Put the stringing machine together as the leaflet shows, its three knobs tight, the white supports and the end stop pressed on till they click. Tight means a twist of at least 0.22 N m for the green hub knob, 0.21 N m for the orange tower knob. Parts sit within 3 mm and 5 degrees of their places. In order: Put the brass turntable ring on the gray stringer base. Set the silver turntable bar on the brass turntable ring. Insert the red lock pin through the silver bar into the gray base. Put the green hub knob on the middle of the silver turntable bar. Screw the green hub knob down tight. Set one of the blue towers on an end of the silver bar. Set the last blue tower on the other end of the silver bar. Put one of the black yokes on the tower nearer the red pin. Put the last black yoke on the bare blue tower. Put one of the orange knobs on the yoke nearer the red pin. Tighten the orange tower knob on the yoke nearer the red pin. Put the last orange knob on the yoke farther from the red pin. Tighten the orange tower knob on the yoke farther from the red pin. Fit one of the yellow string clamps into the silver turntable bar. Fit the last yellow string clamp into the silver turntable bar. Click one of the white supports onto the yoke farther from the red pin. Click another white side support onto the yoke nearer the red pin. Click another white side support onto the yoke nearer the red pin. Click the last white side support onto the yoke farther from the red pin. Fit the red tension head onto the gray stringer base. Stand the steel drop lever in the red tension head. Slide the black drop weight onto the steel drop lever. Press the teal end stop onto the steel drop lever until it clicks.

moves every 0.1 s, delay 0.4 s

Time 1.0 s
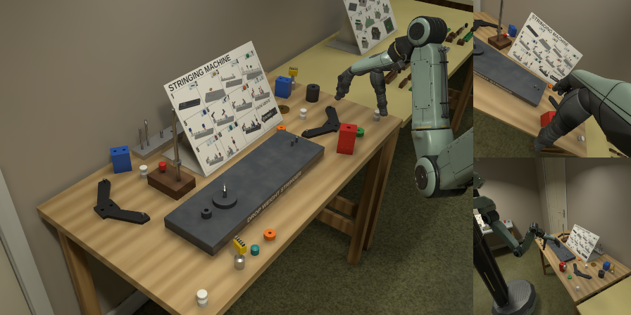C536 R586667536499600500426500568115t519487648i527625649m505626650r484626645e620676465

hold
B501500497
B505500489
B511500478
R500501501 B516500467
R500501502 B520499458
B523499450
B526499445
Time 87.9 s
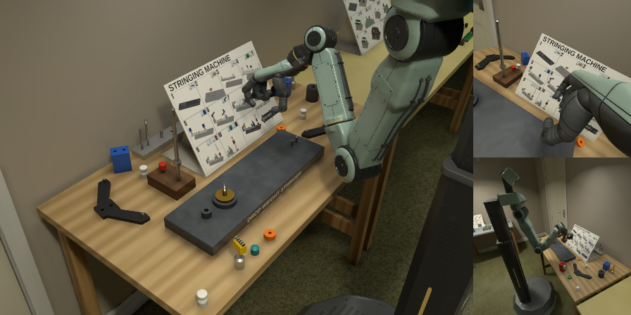C536 R520682551486596478415500553032t521521632i521592634m508553590r487548579e579688495

Rt499486501i507506501m502547516
Rt498494499i504503499m501526502
hold
Ri501503499
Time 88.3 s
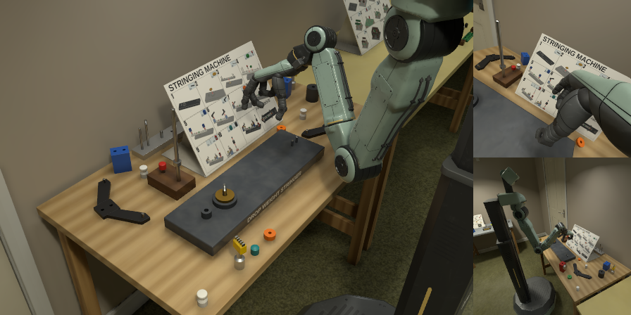C536 R520682551486596478415500553087t522497649i525621650m506586643r487548579e579688494

B501500498
B506500490
B512500479
B518499468
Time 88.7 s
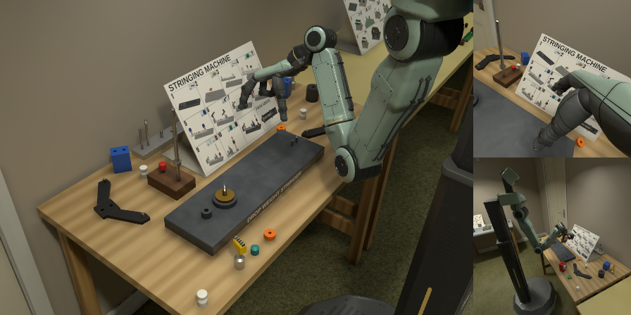C536 R520682551486596478415500553115t520487648i530625649m508625650r487548579e579688494

R499501502 B523499458
R500500502500501500500 B528499452
R501500501 B531498446
B533498440
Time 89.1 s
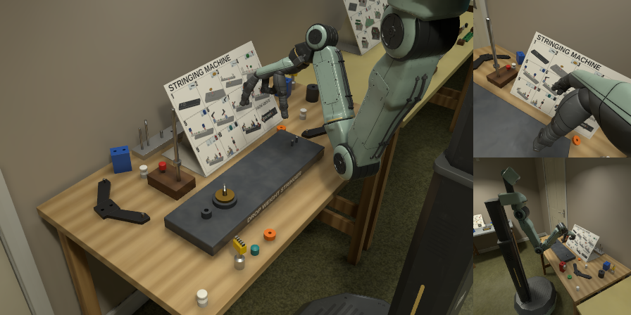C536 R522682559485597479419500558115t520487648i531625649m508625650r487548579e578688499

B535498439
B535498439
B534498440
B532498444
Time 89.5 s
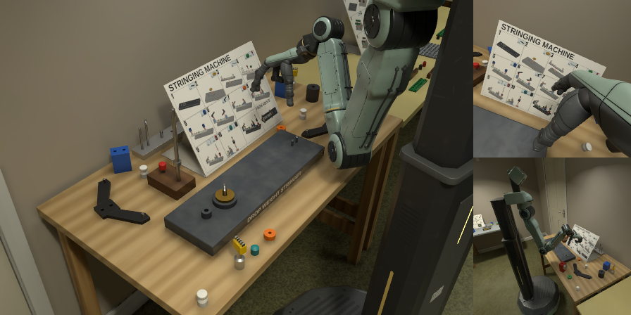C536 R530682578482597481428500570115t520487648i531625649m508625650r487548579e576688509

B529498450
B525499457
B520499467
B514499476
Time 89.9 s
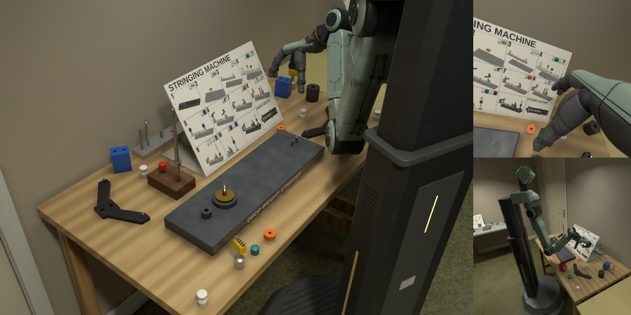C536 R543682601479596485442500582115t520487648i531625649m508626650r487548579e576688524

B507500486
R499499499
hold
hold
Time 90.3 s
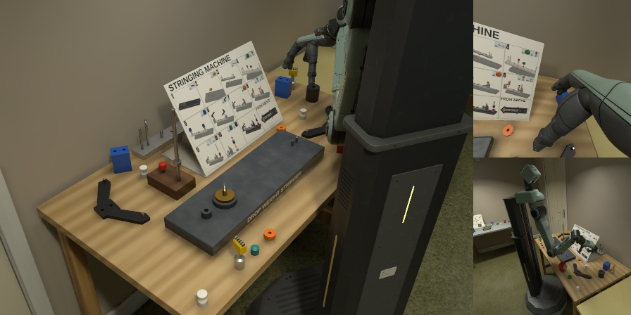C536 R554682614477596487453500588115t520487648i531625649m508626650r487548579e578688535

R500500500
hold
hold
hold
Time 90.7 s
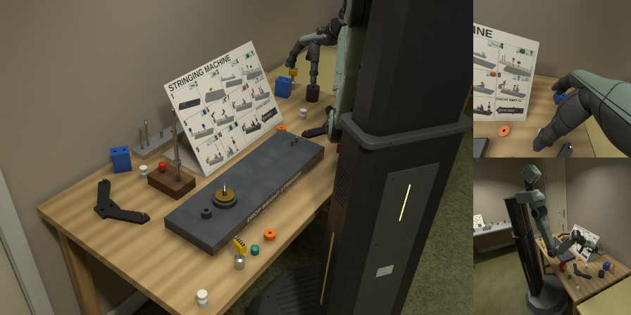C536 R555682615477596488454500589115t520487648i531625649m508626650r487548579e578688537

R500499502500500501500t500502501i500494501m500497500
R499499506499500502500t500506501i500491501m500494500
R498498513497499504500t500509501i500489501m500491500
R498497519496498506500t500511501i500490500m500490500
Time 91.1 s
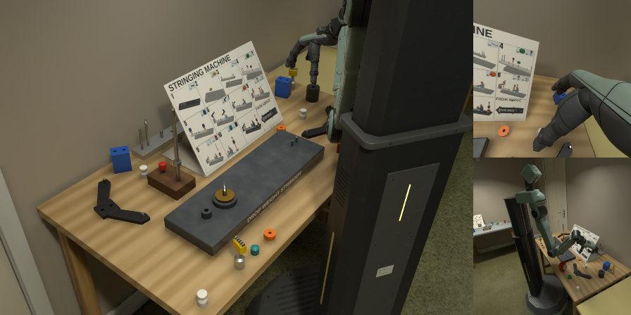C536 R555682615477597488454500589115t520487648i531625649m508626650r487548579e578688537

R497495526496498508500i500490500m500489500
R495494531495498509500t500506499i500490500m500489500
R495493533494498510500t499504499i500490500m500490500
R496493533494498510500t499507499i500490500m500490500
